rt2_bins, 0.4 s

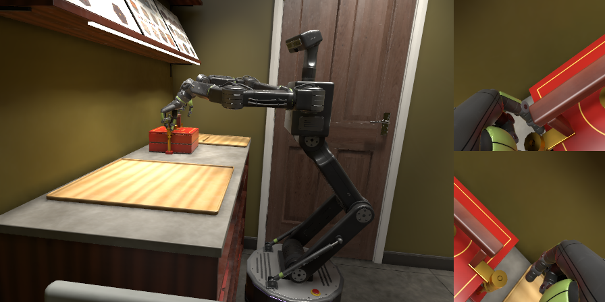R 667 -217 1032, 0 0 -100, 98 19 0, 22, tips 15 21 124, 16 73 125, 6 43 74, -10 40 66, -21 39 59. L 674 60 994, 0 0 -100, -100 -4 0, 3, tips 0 -34 125, 30 -60 125, 7 -44 70, -9 -39 63, -21 -39 56. Base. Camera 289 1425 1196, 7 -97 -22, -100 -8 4

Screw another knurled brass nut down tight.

0 128 128 128 128 128 128 195 128 128 128 128 128 128 128 128 128 128 128 128 128 128 128 128 128 128 128 128 128 210 141 135 128 116 121 128 128 128 128 128 128 128 128 128 128 128 128 128
